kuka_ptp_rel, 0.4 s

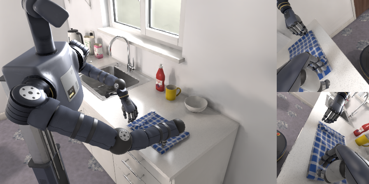R joints 58 -2 -79 43 98 -68 -87, 508 91 954, 0 0 -100, -50 87 0, 10, tips 15 34 125, 21 59 125, 4 60 126, -12 60 122, -27 61 109. L joints -35 50 1 124 53 -52 -25, 294 290 951, -7 7 -99, -70 70 10, 26, tips 15 -27 124, 21 -68 126, 4 -67 125, -13 -67 122, -28 -70 110. Torso joints 908. Camera 498 -744 1789, -11 85 -52, 99 11 -3

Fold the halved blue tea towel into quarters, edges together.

R: PTP_REL {A1 1.21, A2 0.16, A3 -5.11, A4 0.67, A5 4.49, A6 2.71, A7 0.26}
R: GRIP(9.7)
L: PTP_REL {A1 0.29, A2 -0.65, A3 -0.83, A4 -1.28, A5 0.25, A6 1.40, A7 -1.31}
L: GRIP(25.3)
